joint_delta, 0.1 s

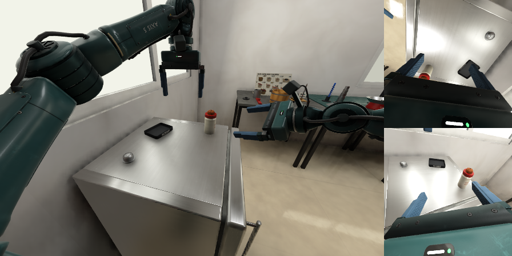R joints 129 52 -124 112 -55 12 -41, 526 -82 1029, 54 76 -36, 83 -40 39, 110. L joints 121 13 -90 46 -72 115 -143, 540 130 1110, 0 0 -100, 0 100 0, 110. Torso joints 254. Base. Camera 119 17 1209, 87 17 -47, 19 -98 0

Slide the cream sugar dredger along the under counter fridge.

R552407369497528330581500 L500500500499500500499500 B500500500
